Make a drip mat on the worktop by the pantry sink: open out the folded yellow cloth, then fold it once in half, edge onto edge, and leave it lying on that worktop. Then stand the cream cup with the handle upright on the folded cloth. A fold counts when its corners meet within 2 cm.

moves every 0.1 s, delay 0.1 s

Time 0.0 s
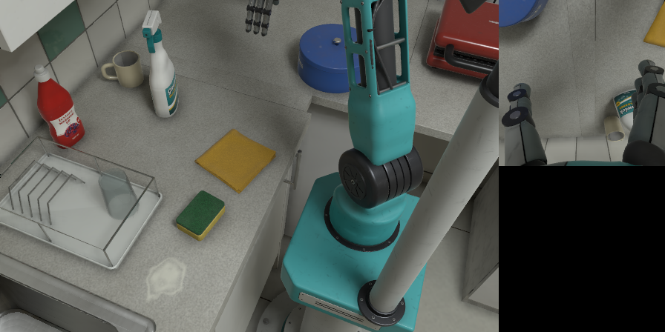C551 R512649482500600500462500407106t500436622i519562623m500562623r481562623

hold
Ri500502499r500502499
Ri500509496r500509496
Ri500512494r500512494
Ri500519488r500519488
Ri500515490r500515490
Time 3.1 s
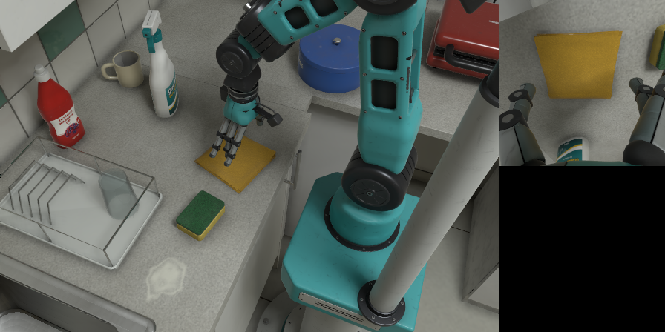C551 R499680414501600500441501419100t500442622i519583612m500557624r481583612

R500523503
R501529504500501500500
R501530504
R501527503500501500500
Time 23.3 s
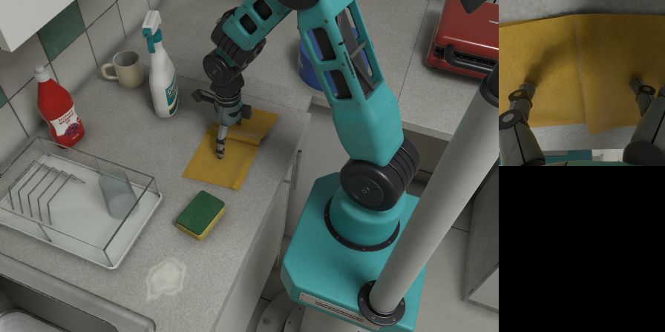C551 R490703435500600500536500593100t500442622i519586609m500557623r481586609

R500500500
hold
Rt500499500m500502500
R500501500t500495500m500505500
Rm500505500
R500501500t500496500
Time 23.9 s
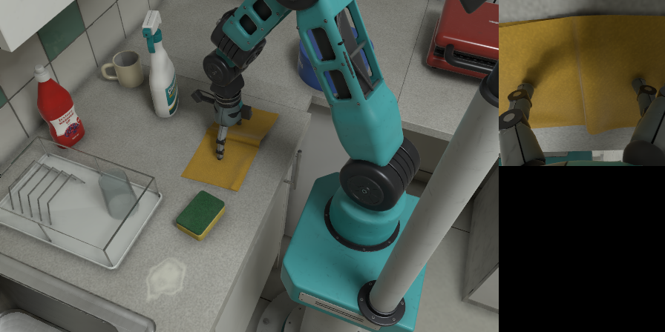C551 R490704435500600500536500593106t500439622i519586609m500560623r481586609

R500501500t500498500
hold
R500501500
hold
R500501500500499499500
R500502499500493499500m500501500
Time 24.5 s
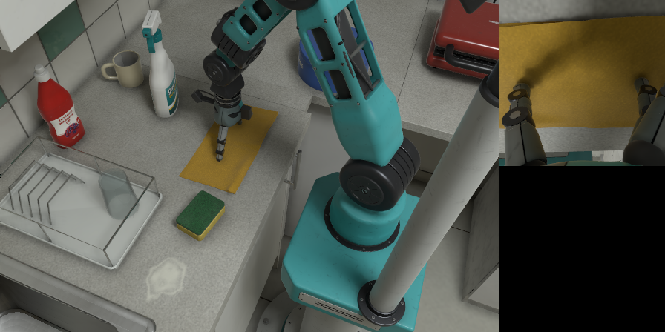C551 R490704435500600500536500593106t500436622i519586609m500562623r481586609

R500501499500486500500
R500501498500482500500
R499502499500482500500
R499501499500482500500t500501500
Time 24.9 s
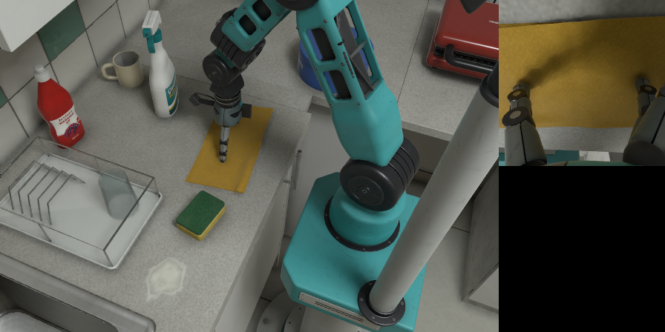C551 R490704435500600500520500598106t500436622i519586609m500562623r481586609

R499501498500482500500
R499502498500482500500
R499501498500483500500
R499501497499483500500
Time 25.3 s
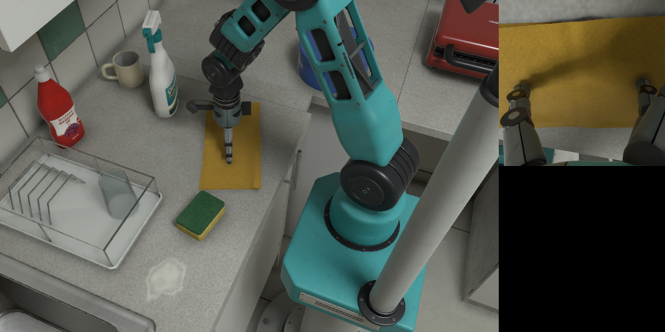C551 R489704434500600500494500600106t500436622i519586609m500563623r481586609

R499501496499482500500
R498501495500482500500
R497501494500482500500m500498501
R497501493500482500500
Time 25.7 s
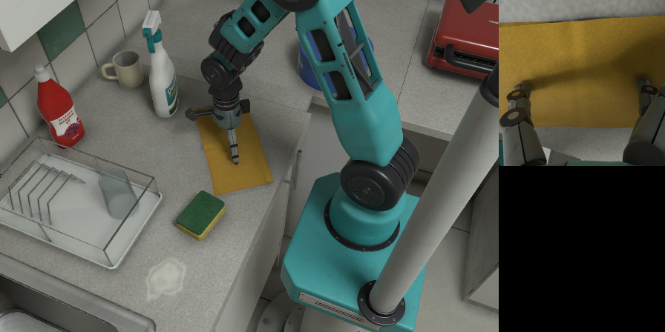C551 R489704433500600500468500595106t500437622i519586609m500564623r481586609

R497502492500482500500
R497501491500482500500
R496501491500482500500m500497501
R496501490500483500500
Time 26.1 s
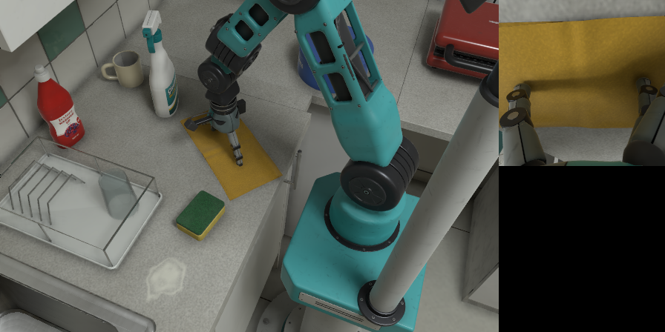C551 R487704430500600500445500583106t500436622i519586609m500563623r481586609

R496501489499483499500
R496501488499482499500
R496501488500482500500
R496501486500483500500m500497501
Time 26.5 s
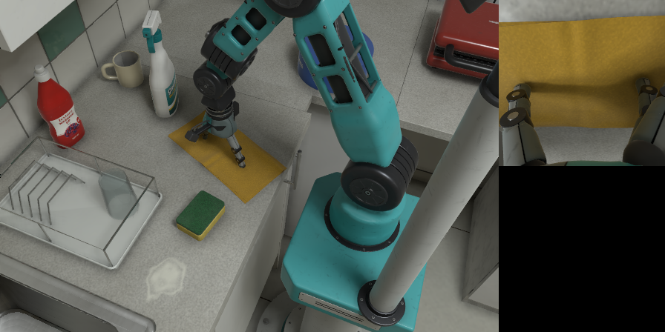C551 R486704425500600500425500566106t500436622i519586609m500563623r481586609

R495501485499482500500
R494501485499482500500m500497501
R494501485499482500500
R495501485500483499500
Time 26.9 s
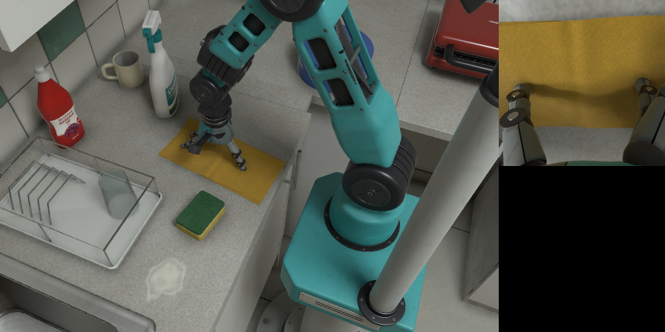C551 R484704419500600500410500544106t500436622i519586609m500563623r481586609

R496501486500485499500
R497501491500491500500
hold
hold
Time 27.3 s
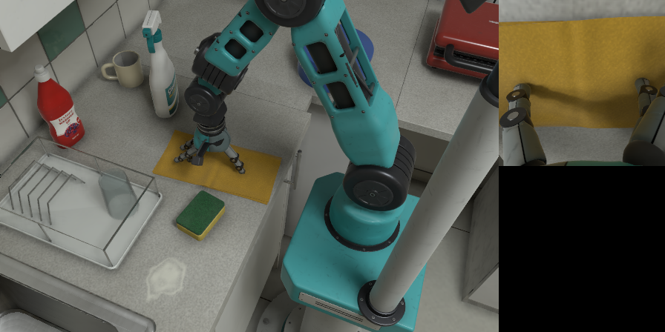C551 R482704414500600501403500525106t500436622i519586609m500562623r481586609

R500501500499500499500
hold
hold
R504492494t500502501m500496501
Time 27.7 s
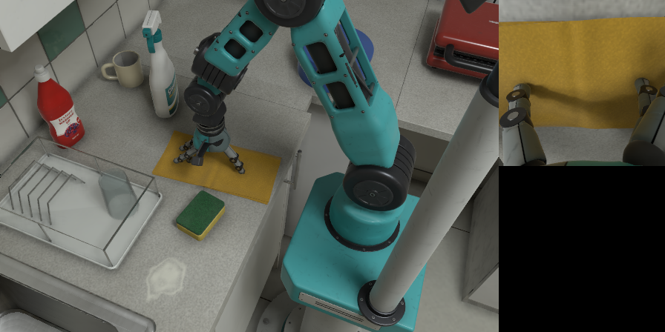C551 R482704414500600500403500525106t500436622i519586609m500562623r481586609

R509485486t500506500m500494500
R515485478t500509500m500492500
R519488472t500511499m500491499
R520489471t500510499m500490499
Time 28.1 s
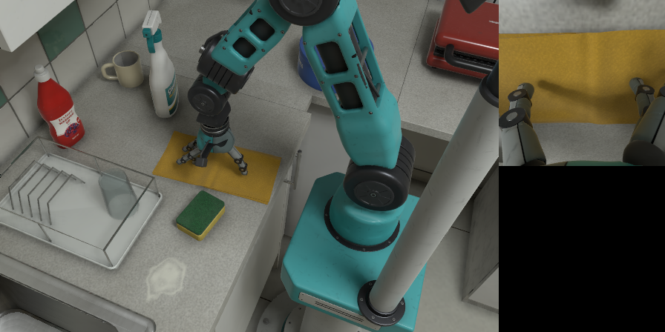C551 R485699409500600500403500525099t500442622i519586609m500556624r481586609

R518491473t500508500m500490500
R515493477t500507500m500490500
R512494482t500506500m500489500
R507497490t500506500m500488500
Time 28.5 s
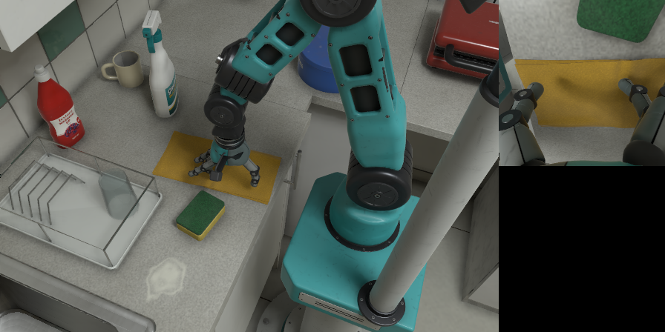C551 R493695397500600500403500525077t500452622i519586609m500544623r481586609

Rt500507500m500488500
Rt500508500m500495500
Rt500509500m500495500
Rt500509500
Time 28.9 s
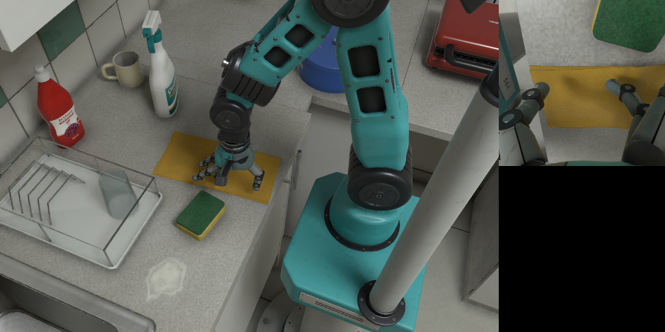C551 R495694394501600500403501525058t500458622i519586609m500531623r481586609

Rt500508500m500497500
Rt500507500
Rt500504499m500488498
R500501500t500514497i500497502m500474492r500497502
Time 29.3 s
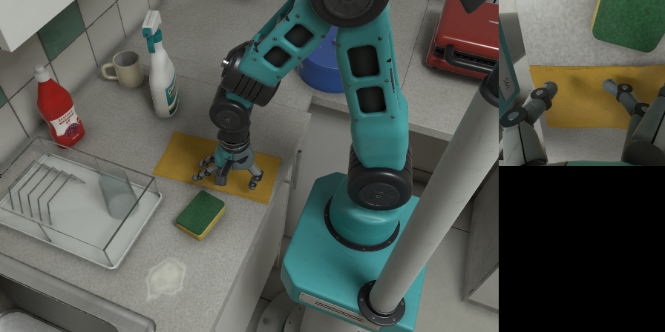C551 R495694394501600500403501525046t500467622i519586609m500528623r481586609

R503507501t500502499i500500499m500502500r500500499
R506514503500500501500t500501500i500501499m500509502r500501499
R505517503t500497501m500514503
R503516502m500507501
